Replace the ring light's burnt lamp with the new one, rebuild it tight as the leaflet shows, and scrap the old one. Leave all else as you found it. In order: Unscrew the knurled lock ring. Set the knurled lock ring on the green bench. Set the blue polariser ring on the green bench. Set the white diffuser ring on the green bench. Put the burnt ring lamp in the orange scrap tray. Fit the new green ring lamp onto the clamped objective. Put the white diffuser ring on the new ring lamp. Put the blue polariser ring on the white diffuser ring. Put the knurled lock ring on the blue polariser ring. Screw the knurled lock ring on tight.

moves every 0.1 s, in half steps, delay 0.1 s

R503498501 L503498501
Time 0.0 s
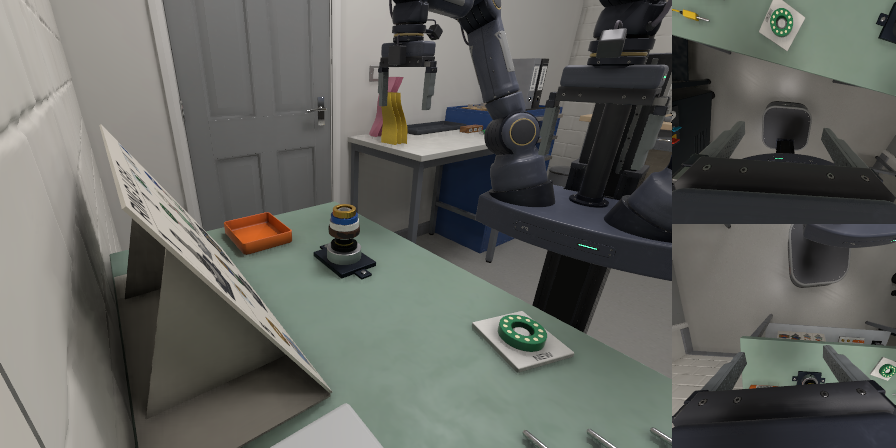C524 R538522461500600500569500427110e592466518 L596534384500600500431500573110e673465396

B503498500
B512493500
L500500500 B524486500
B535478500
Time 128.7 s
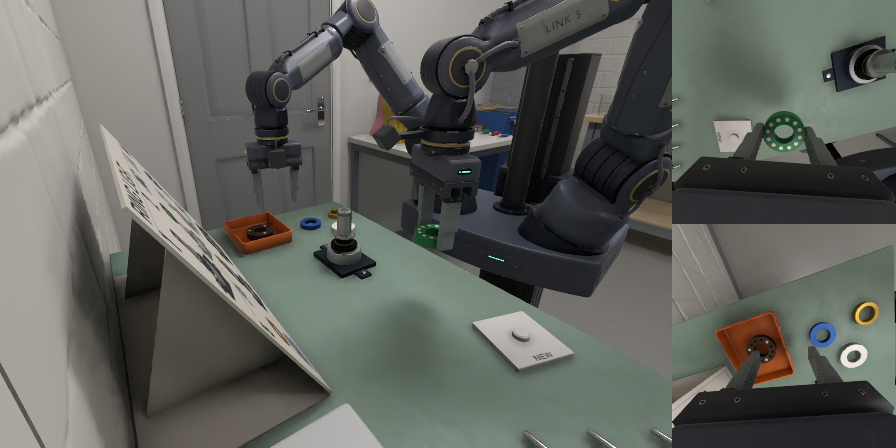C524 R469569435500600500591500541068e512476491 L535558373501600500481501598057e607470379

R525490520500466500500 L446478552501512502500
R524490518502466499500 L444486553500514500500
R523490516502466499500 L443494551500514500500
R519492514500472500500 L441500555500514500500
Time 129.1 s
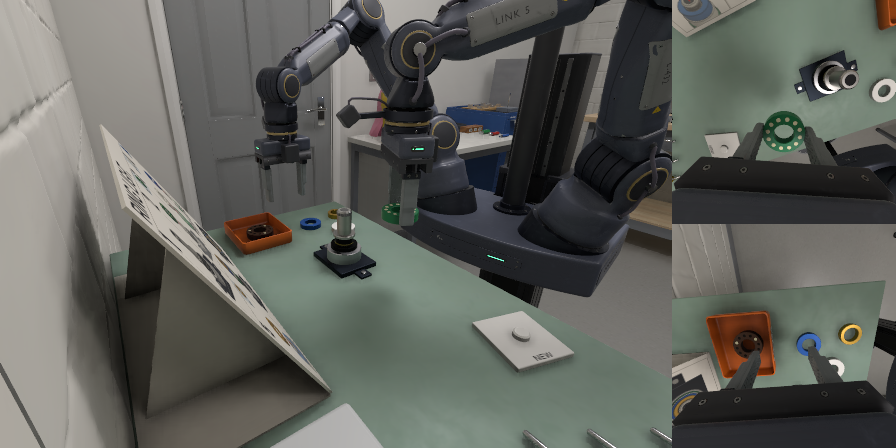C524 R473568438501600500580499559068e515474493 L525555382500600500489501599057e601471381

R515494512500480500500 L441502555501514502500
R509496506500490500500 L441502555499512503500
R506498501 L441500555499512503500
L449502550500512500500
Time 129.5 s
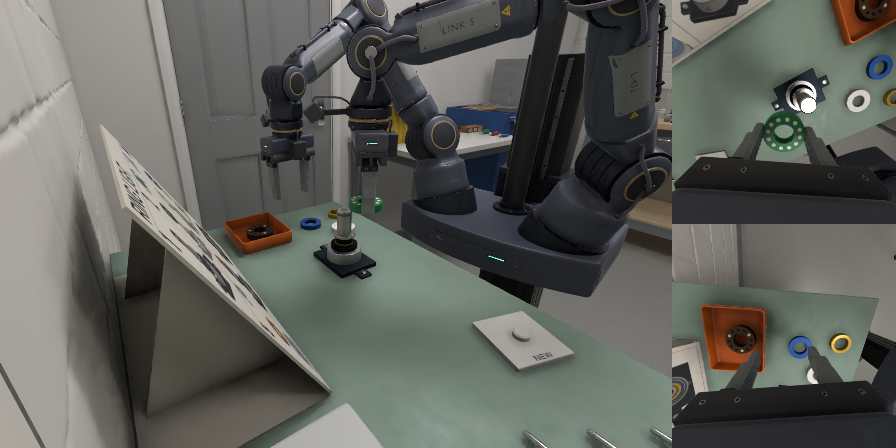C524 R475567440501600500572499569068e517473495 L510556395500600500499500600057e586477387

L465504537500510500500
L481506519
L495506508
hold
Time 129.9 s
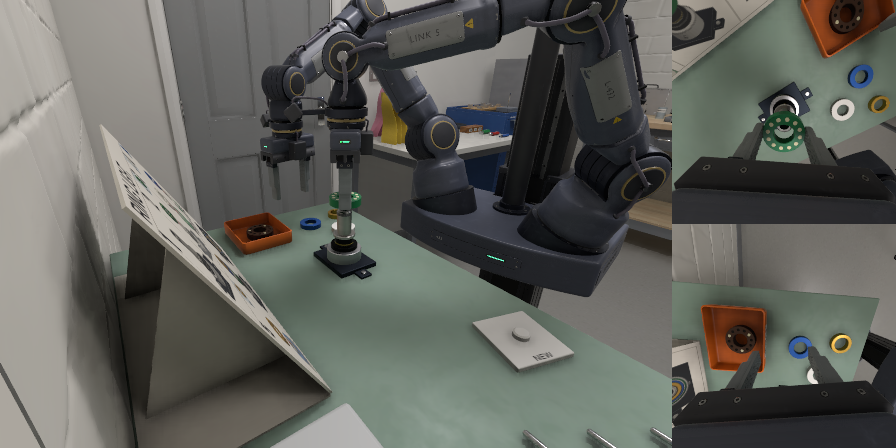C524 R475567440501600500572499569068e517473495 L505557400500600500504500600057e581480390

hold
L502498499
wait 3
R503498501
hold
R504498499 L506498498
hold
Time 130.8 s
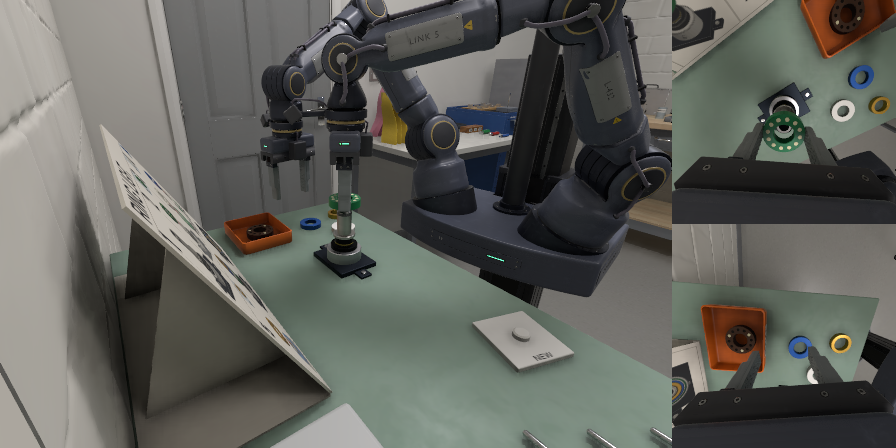C524 R475567440501600500572499569068e517473495 L505557400500600500504500600057e581480390

hold
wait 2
L503502501
L501504502
L501506502
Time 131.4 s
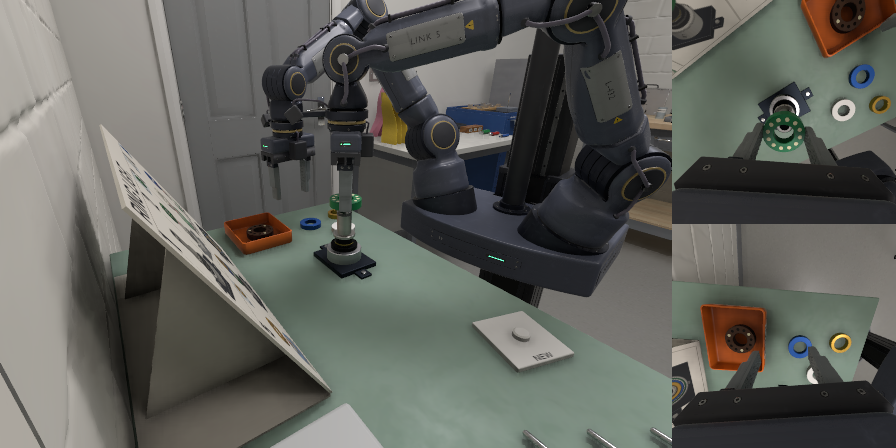C524 R475567440501600500572499569068e517473495 L505558400500600500504500600057e581480390

L503506501
L503506501
L503504501
L503504501
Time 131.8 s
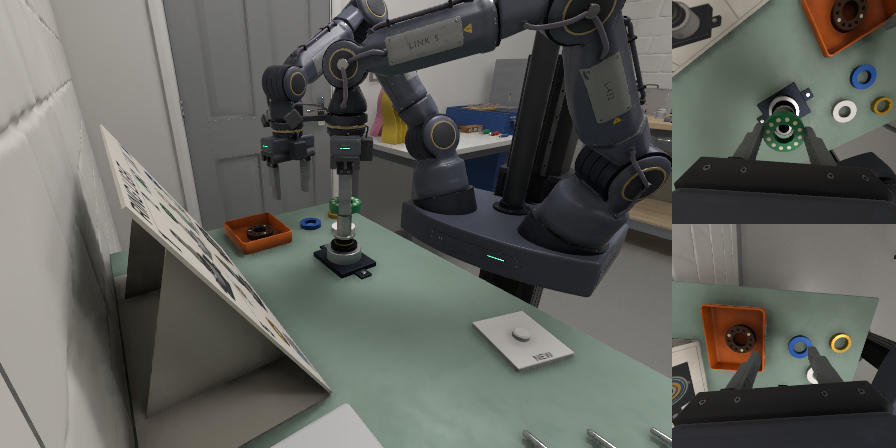C524 R475567440501600500572499569068e517473495 L505559400500600500504500600057e580481390

hold
L504502499
L504502499
L504504499
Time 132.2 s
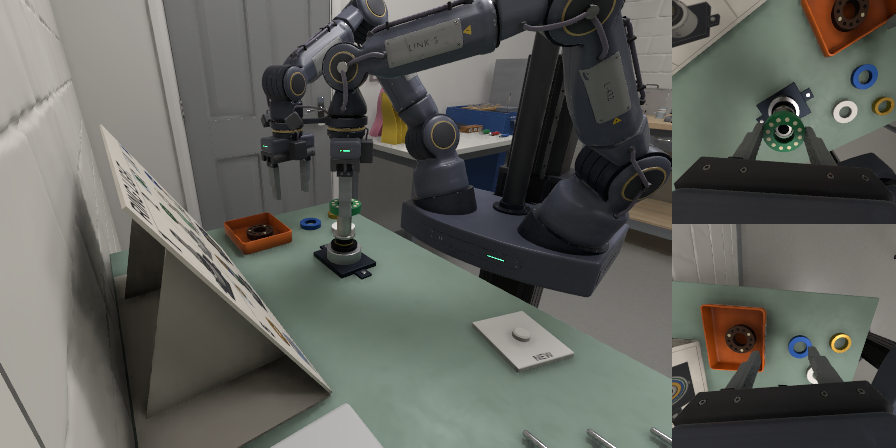C524 R475567440501600500572499569068e517473495 L505560400500600500504501600057e580481390

L503506501
L503508501
L504512502
L506510501
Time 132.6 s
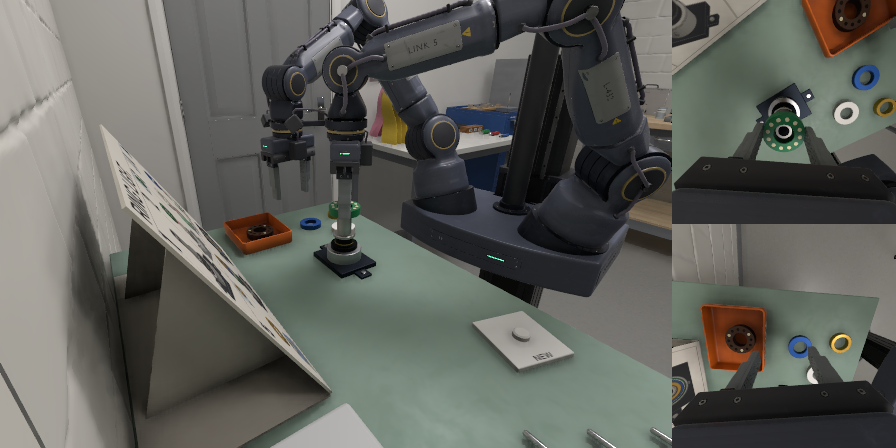C524 R475567440501600500572499569068e517473495 L505561400500600499504501600057e580481390

L506510501
L506510501
L506510501
L506510501
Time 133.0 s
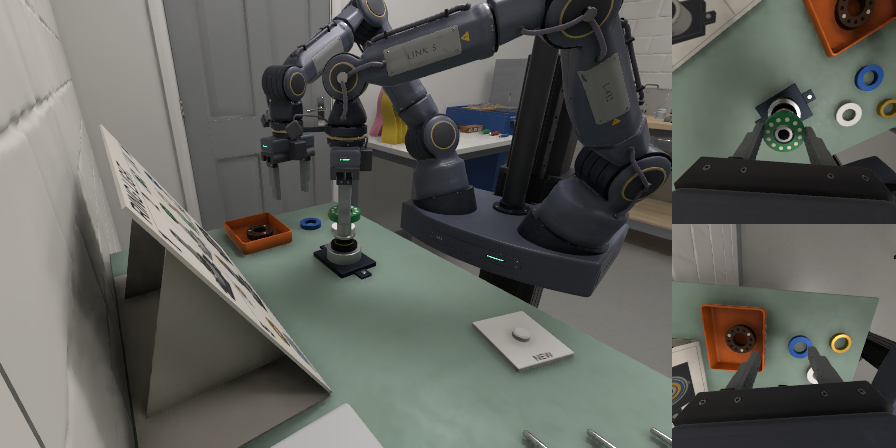C524 R475567440501600500572499569068e517473495 L505564400499600499504501600057e579482390

L506510501
L506510501
L506512501
L506512501
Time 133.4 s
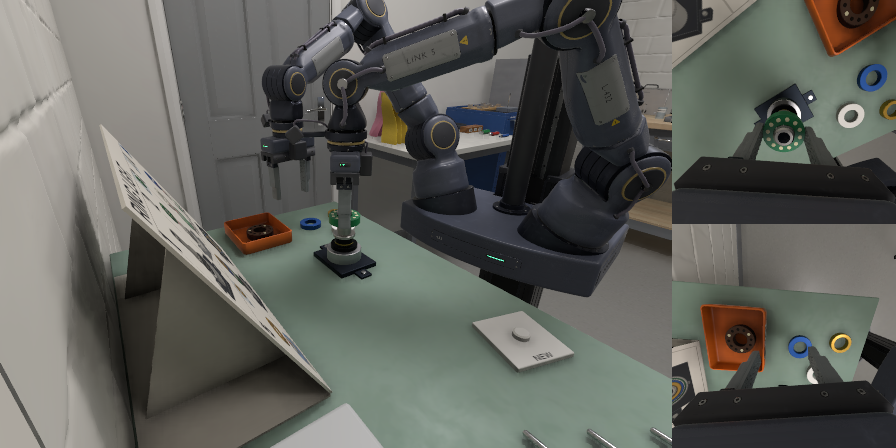C524 R475567440501600500572499569068e517473495 L505566400499600499504501600057e579482389

L506510501
L506510501
L506510501
L506510501
